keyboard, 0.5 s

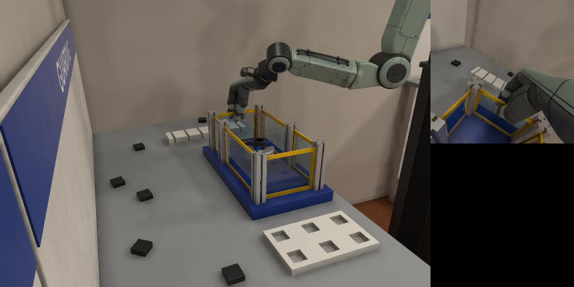R 54 389 1108, -25 97 -3, -41 -8 91, 0, tips 19 45 148, 27 64 150, 5 63 150, -16 61 145. Base. Camera 532, -1 41 91, 100 4 0

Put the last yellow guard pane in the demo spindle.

> z18 thumb 1 -16 2 index 0 14 1 middle 0 14 1 ring 0 12 0
